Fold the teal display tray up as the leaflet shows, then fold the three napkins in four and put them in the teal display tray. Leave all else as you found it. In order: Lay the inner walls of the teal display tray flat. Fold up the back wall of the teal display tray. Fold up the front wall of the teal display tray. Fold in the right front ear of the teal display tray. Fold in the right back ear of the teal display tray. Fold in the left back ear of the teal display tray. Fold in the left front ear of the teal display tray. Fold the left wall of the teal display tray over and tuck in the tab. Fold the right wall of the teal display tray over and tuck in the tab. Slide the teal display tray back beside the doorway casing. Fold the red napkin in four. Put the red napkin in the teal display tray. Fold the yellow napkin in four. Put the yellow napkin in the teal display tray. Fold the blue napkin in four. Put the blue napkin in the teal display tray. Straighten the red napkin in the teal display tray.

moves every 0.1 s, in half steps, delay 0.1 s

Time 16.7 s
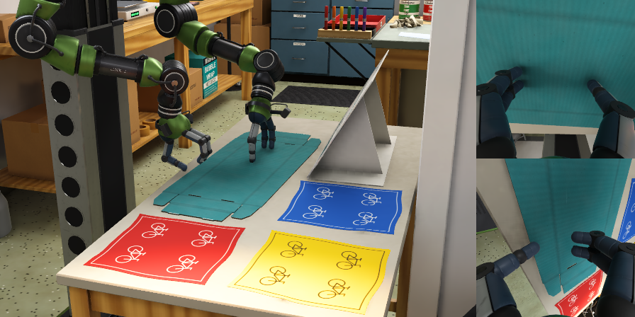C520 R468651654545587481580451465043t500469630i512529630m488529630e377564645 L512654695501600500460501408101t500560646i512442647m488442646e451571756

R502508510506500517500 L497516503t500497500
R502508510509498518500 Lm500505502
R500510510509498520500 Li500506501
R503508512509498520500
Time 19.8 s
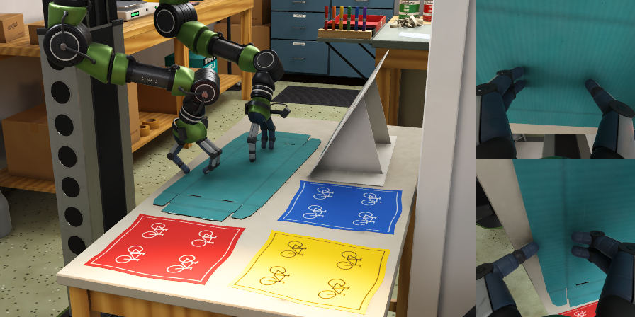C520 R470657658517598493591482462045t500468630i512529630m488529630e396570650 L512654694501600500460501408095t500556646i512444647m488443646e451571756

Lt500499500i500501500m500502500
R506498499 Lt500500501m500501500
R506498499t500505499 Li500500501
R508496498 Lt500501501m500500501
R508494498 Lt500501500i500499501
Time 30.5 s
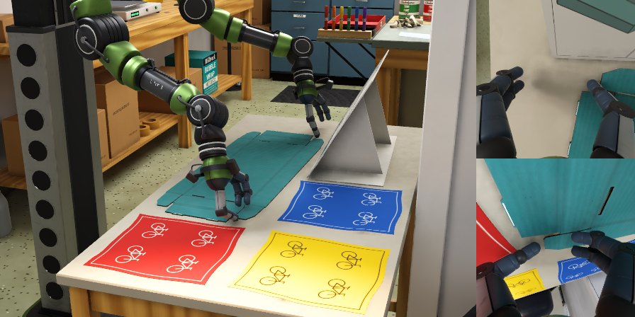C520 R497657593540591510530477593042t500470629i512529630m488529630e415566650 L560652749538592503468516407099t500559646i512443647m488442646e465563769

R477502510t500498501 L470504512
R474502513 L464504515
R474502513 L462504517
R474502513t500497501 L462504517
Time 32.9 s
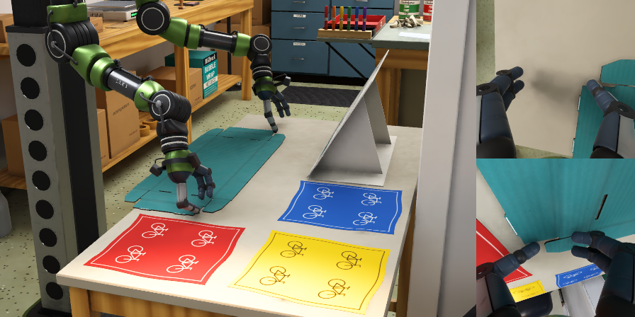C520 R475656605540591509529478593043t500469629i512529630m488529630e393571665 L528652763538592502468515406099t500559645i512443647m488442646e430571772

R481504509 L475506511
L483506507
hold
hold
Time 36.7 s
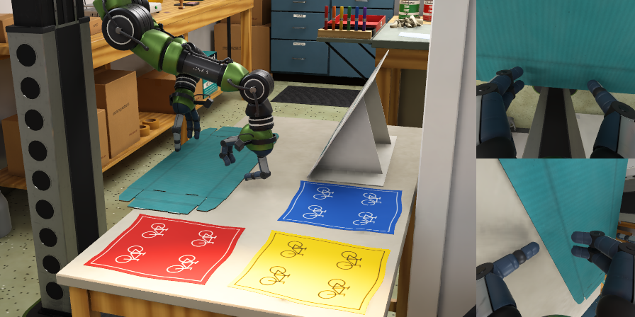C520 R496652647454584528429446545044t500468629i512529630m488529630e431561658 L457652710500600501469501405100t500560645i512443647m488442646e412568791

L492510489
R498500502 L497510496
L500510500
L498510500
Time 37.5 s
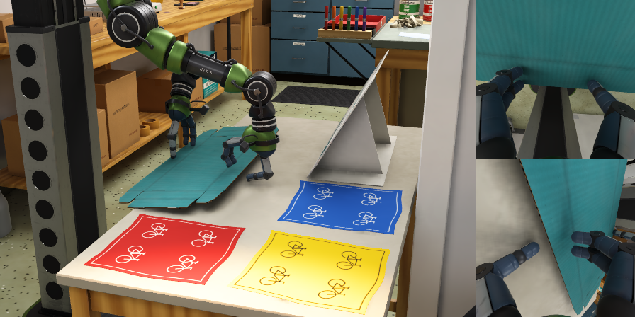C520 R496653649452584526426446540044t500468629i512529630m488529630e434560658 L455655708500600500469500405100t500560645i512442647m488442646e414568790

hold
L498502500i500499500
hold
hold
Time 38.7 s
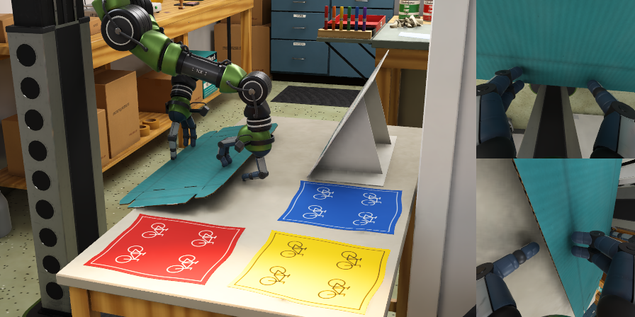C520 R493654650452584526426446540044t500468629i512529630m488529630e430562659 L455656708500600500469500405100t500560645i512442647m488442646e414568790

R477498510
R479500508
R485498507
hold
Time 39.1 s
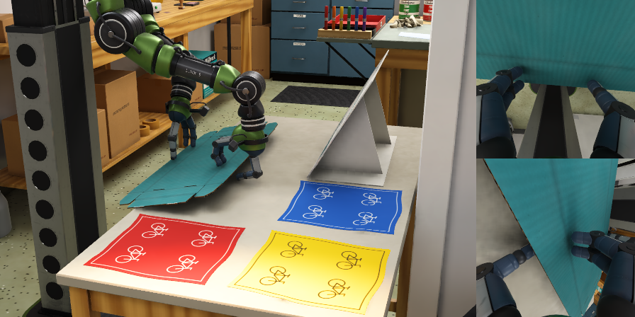C520 R490654652452584526426446540044t500468629i512529630m488529630e425564660 L455656708500600500469500405100t500560645i512442647m488442646e414568789

hold
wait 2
L498498500i500500499
L498496500
L498492500
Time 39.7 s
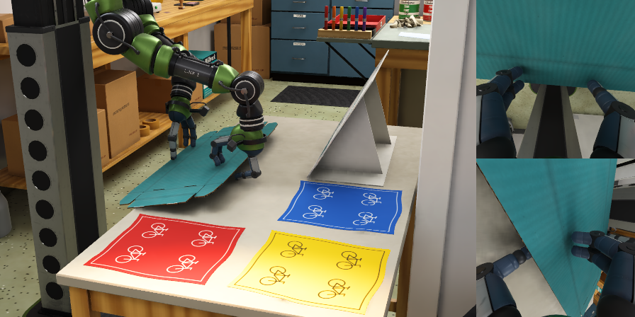C520 R489654652452584526426446540044t500468629i512529630m488529630e424565660 L455656708500600500469500405100t500560645i512442647m488442646e414568789

L498490500
L498488500
L498488502
L504486499
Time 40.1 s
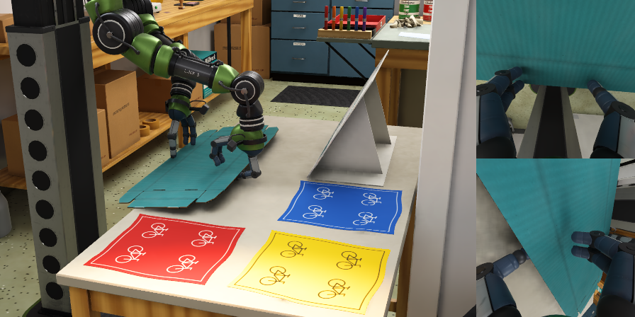C520 R489654652452584526426445540044t500468629i512529630m488529630e424565660 L455655708500600500469500405100t500560645i512442646m488442646e414568790

L511484496
L527482491
L538484487
L548486483
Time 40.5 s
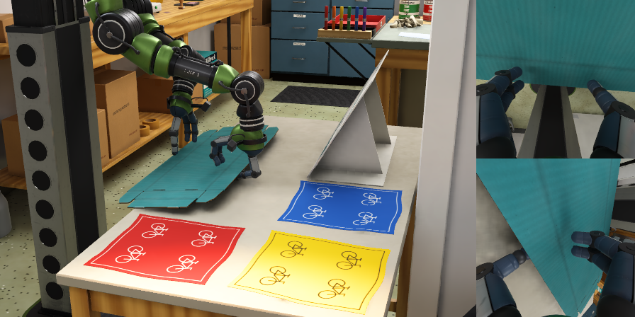C520 R489654652452584526426446540044t500468629i512529630m488529630e424565660 L458652707500600500469500405100t500560645i512442646m488442646e414569788

L554490482
L558494482
L559494479
L557494480
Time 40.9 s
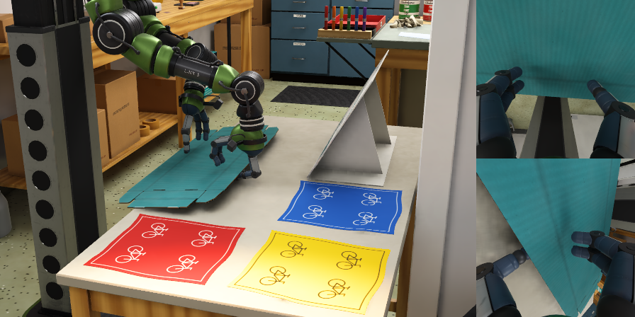C520 R489654652452584526426445540044t500468629i512529630m488529630e424565660 L466650704500600500469500405100t500560645i512442646m488442646e417570783

L556494482
L554498482
L554502482
L544508484
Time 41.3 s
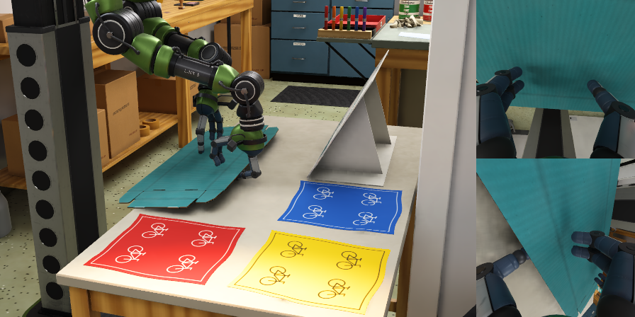C520 R489654652452584526426446540044t500468629i512529630m488529630e424565660 L478650701500600500469500405100t500560645i512442646m488442646e424571774

L531510490
L515512495
L506510497
L500510498
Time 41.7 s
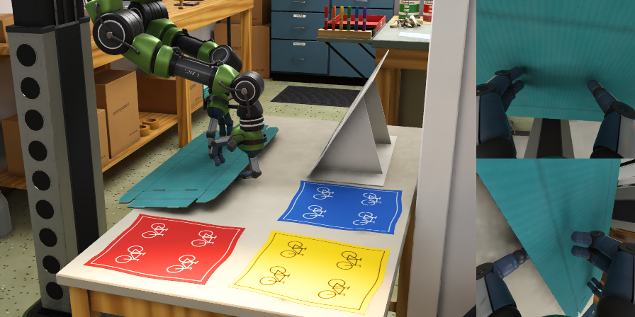C520 R489654652452584526426445540044t500468629i512529630m488529630e424565660 L483652699500600500469500405100t500560645i512442646m488442646e427571771

Rt500501500 L498510500
L498514500t500500501i500501501
Rt500502500 L498516502
Rt500503500 L498518502i500502502
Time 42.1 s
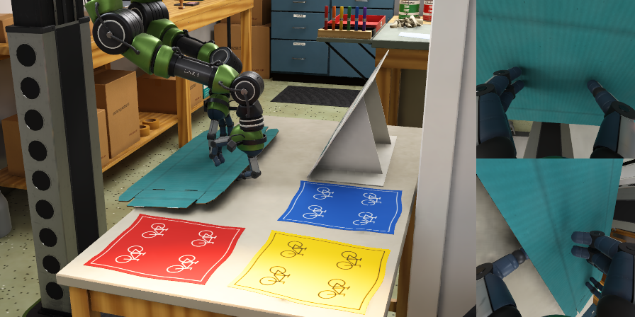C520 R489654652452584526427445540046t500467630i512529630m488529630e424565660 L483653698501600500469501405101t500559645i512441646m488442646e428571771

L498518502
Rt500504499 L498520502i500503502
L498520502
L498522502i500504502
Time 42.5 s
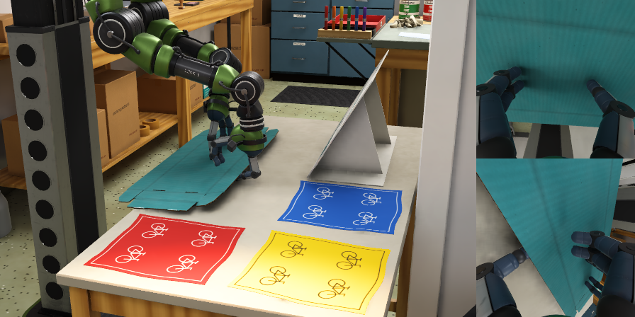C520 R489654652452584526427445540045t500467630i512529630m488529630e425564660 L483653698501600500469500405100t500559646i512440646m488442646e428571771

Rt500505498
L499522504t500501500i500505502
hold
Rt500505498 Li500506502
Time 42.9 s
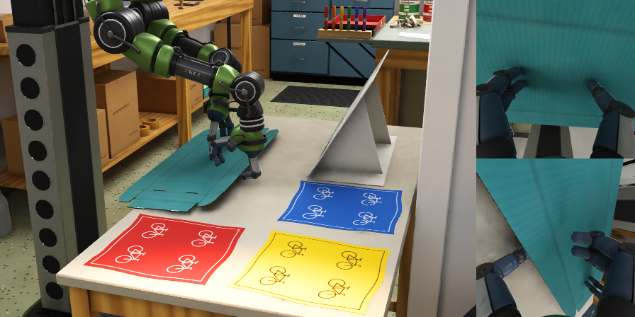C520 R489654652452583526427445540045t500467630i512529630m488529630e425564660 L483653698501600500469500405100t500558646i512440646m488442646e428571770

Li500506502
Rt500506498 Lt500501500i500507502
hold
L499516504t500501500i500507502
L496510503500502502500t500501500i500508502
Rt500506498 L496498503
L496488503502502502500t500501500
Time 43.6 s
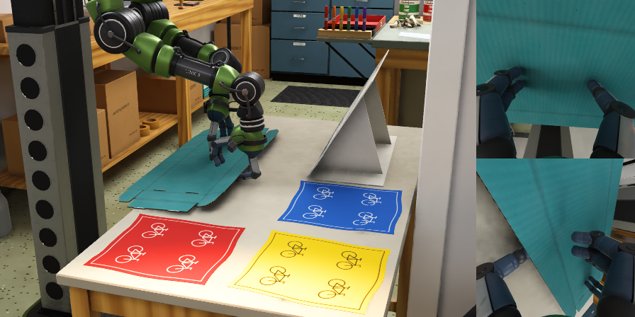C520 R489654652451583526427445540044t500468630i512529630m488529630e425564660 L483653698501600500469501405101t500559645i512441646m488442646e428571771

L499486494i500508502
Rt500504498 L501486486
Rt500502499 L501490486
Rt500500499 Lt500499500
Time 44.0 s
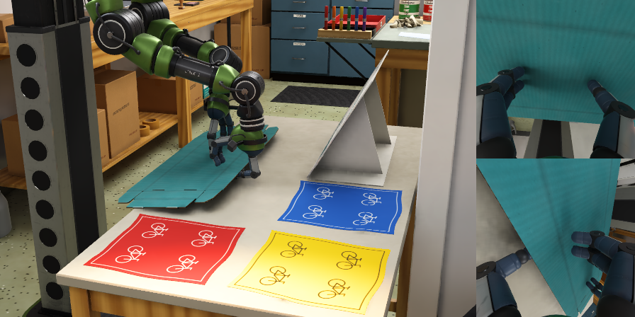C520 R489654652452584526427445540039t500474628i512529630m488529630e424565660 L484651697501600502468502405098t500560645i512447648m488442646e429571770

Rt500497501 Li500497499
Rt500496502 L498498500i500494498
Rt500496502
L498498498t500504500i500493499m500496500
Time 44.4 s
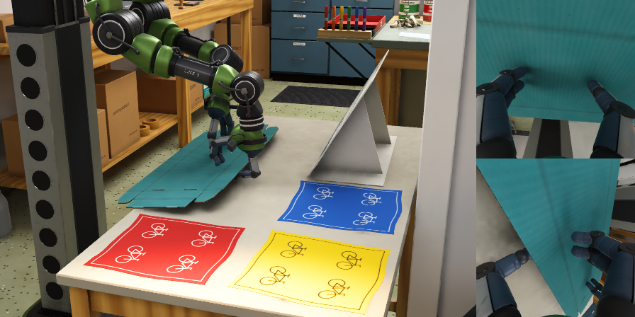C520 R489654652452584526426445540042t500471629i512529630m488529630e424565660 L484651696501600502468502405099t500559645i512444647m488442646e429571770

L500498490t500512500i500486500m500488500
L504496479t500514500i500485500m500485500
L507496470t500511500i500489500
L507498468i500495500
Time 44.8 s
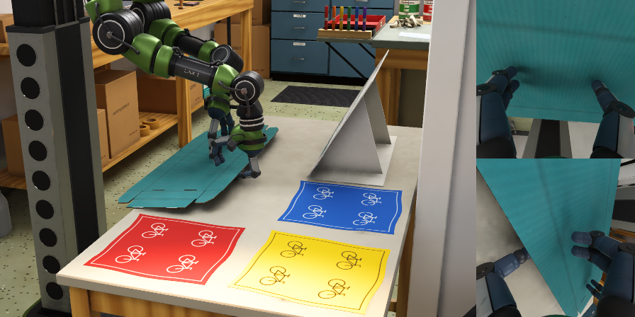C520 R489654652452584526426445540043t500469630i512529630m488529630e424565660 L484650694501600501468502405125t500572645i512429647m488429647e430571768

L507502472
L504508479
L502512487
L501514494
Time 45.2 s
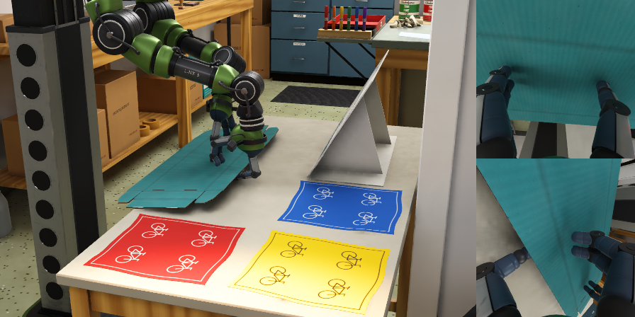C520 R489654652452584526426445540043t500469630i512529630m488529630e424565660 L485651690500600502468502405126t500575645i512426647m488426646e433571765

L500514498
L498514500
R498498500 L498516502
Rt500502499 L498518502
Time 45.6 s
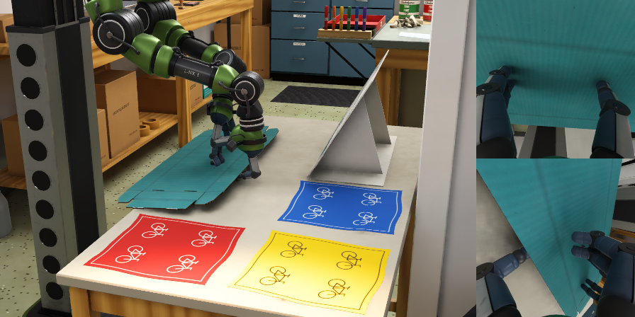C520 R489654652452584526427445540045t500467630i512529630m488529630e424565660 L486653689500600501468501405126t500575645i512425646m488426646e434571764

L498518502
Rt500503499 L498518502
L498520502t500501500i500502501
L499522504
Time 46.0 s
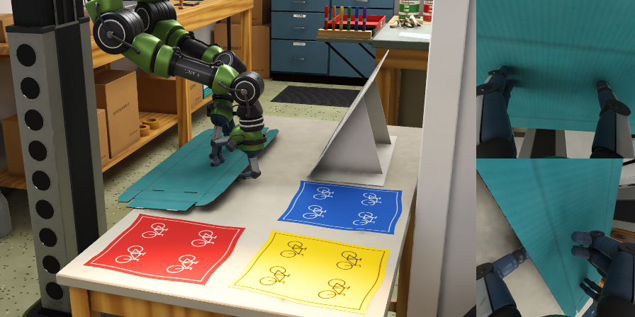C520 R489654652452584526427445540045t500467630i512529630m488529630e425564660 L486653689501600500468501405126t500575645i512424646m488426646e434570764

Rt500504498 L499522504i500503501
L499524504m500500501
Rt500505498 Li500504501
hold
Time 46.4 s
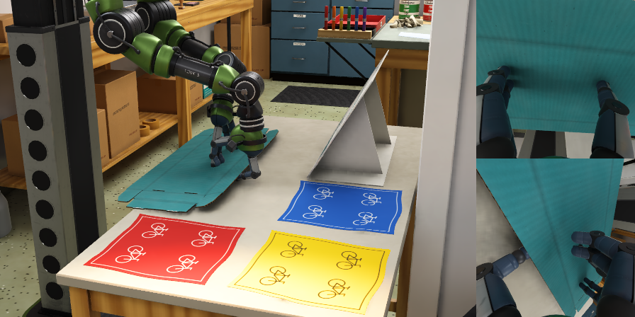C520 R489654652452583526427445540045t500467630i512529630m488529630e425564660 L486654689501600500468500405126t500575646i512424646m488426646e434570764

L497522505i500504502
Rt500506498 Li500504502
Li500505502
Li500505502m500501500
Rt500506498 L497524505
Rt500507498
L496526503i500506503m500501500
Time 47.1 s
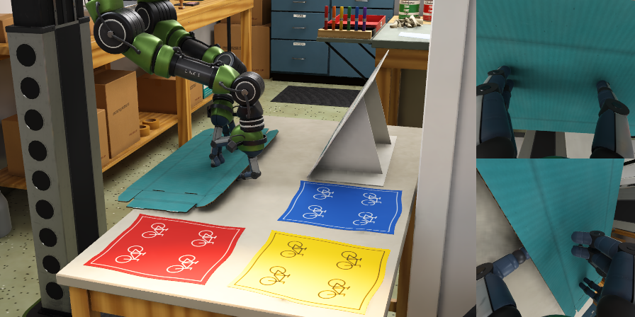C520 R489654652452583526427445540045t500468630i512529630m488529630e425564660 L486654689500600500468500405126t500575646i512425646m488426647e435570764

L496528503
Rt500507498 L497530505
R498494500
R498492500 L497528505i500507503m500502501
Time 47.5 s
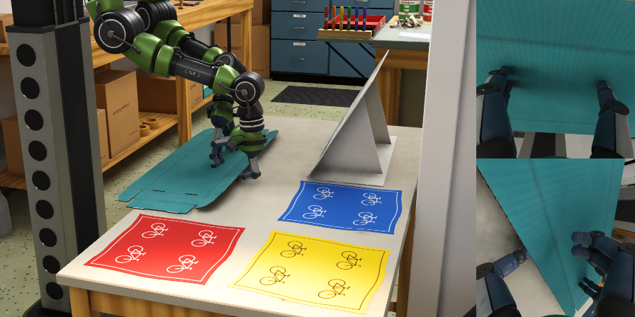C520 R489654652452583526427445540045t500468630i512529630m488529630e425564660 L486655689501600500468500405126t500575646i512425646m488425646e435570763

R498488500t500508497
R498486500
R498484500 Li500508502
R498482502t500511495
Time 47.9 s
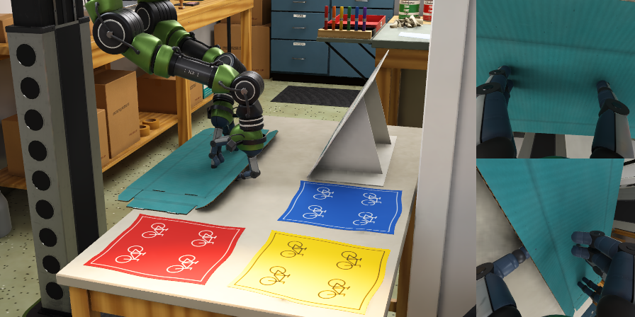C520 R488653652451583526427445540047t500466631i512529630m488529630e424565660 L486655688500600500468500405126t500575646i512425646m488425646e435570763

R498482502
R498484502t500513494 Lm500503502
Rt500514494 Li500508503m500503501
Rt500515493
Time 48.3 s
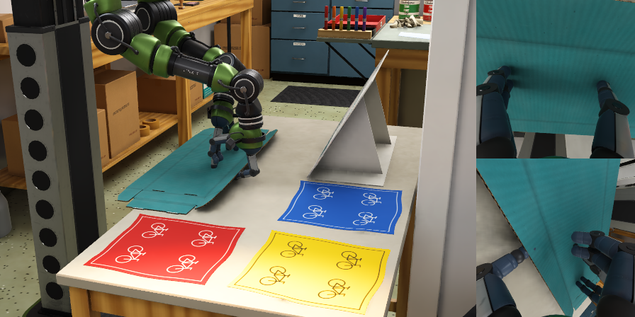C520 R488652652451583527427444540048t500464631i512529630m488529630e423565661 L486655688500600500468500405126t500575645i512425646m488425646e435570763

Rt500516493 Lt500500499m500503501
Rt500517492 Lt500499500
Rt500517492 Lm500503502
Rt500517492 Li500509504
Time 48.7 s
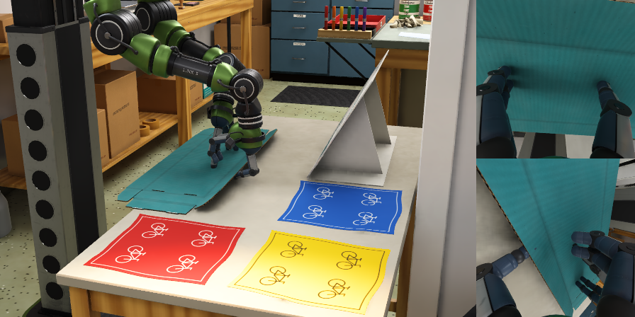C520 R488652652451583527427444540047t500465631i512529630m488529630e423565661 L486655688500600501468501405126t500576645i512425646m488425646e435570763

Rt500517492 Lm500504502
Rt500517492
Rt500517491
Lt500499501
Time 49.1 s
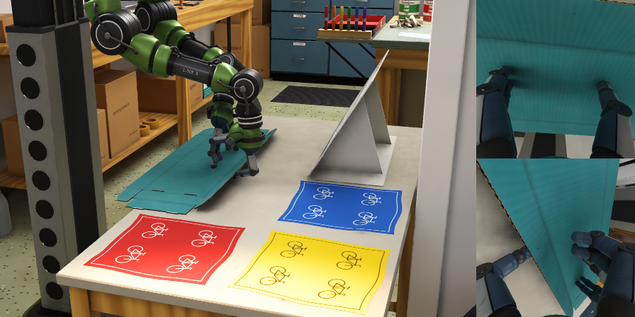C520 R488652652451583527427444540045t500468630i512529630m488529630e423565661 L486655688500600501468501405126t500575645i512425646m488425646e435570763

hold
Li500510503
Lm500504502
hold
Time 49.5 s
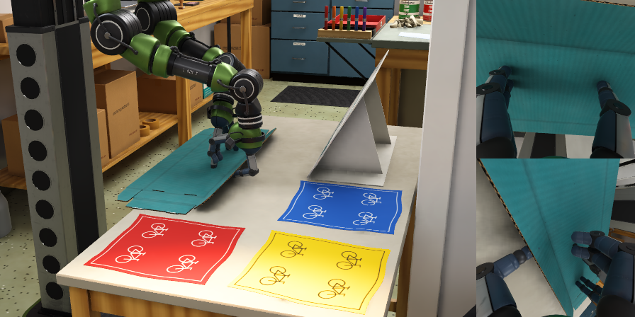C520 R488652652451583527427444540043t500469629i512529630m488529630e423565661 L486655688500600501468501405126t500576645i512425646m488425647e435570763

R500488502 L497526505504498499500
R498484502497498494500 L497528505506498499500t500498501i500510504m500505502
R494482503494498491500t500515493
R492482503494500489500 L497528505506500497500
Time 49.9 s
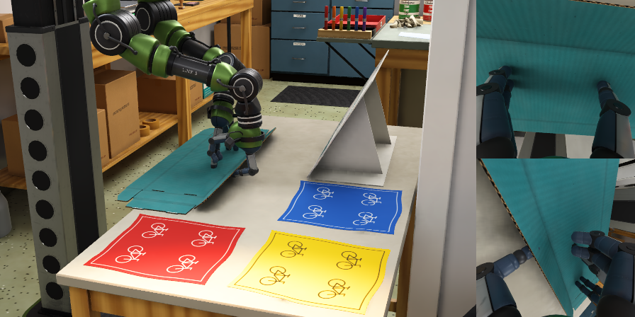C520 R487652652452584526426445540043t500469629i512529630m488529630e421566661 L486655689500600501468501405126t500576645i512426647m488426647e435570763

R493482505494500487500 Lm500504501
R491482506494500487500
R489484506494500487500t500514493 Lt500497502m500504501
R487486506494500487500 L499528504506498499500i500509503
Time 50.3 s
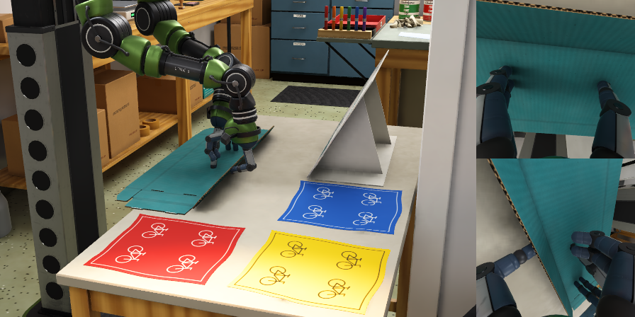C520 R486650653457587523423451542043t500470629i512529630m488529630e415568663 L486655689501600501468501405126t500576645i512426647m488426647e435570763

R487488506494500487500 Lt500496502
R485490507492500487500
R487492504t500513494
hold
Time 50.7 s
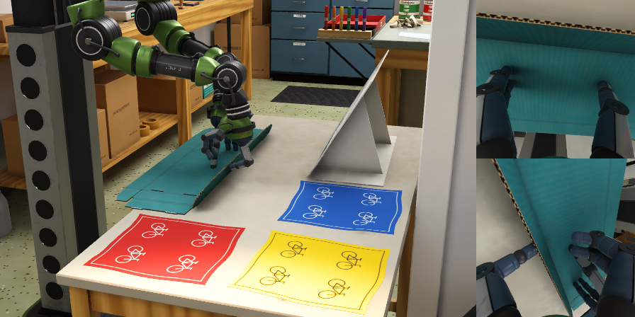C520 R485649653463590520421457543042t500470629i512529630m488529630e410569664 L486655689500600501468501405126t500576645i512426647m488426646e435570763

Lt500495502
hold
R494496501500500498500
Rt500512495
R490496502 Lm500503502
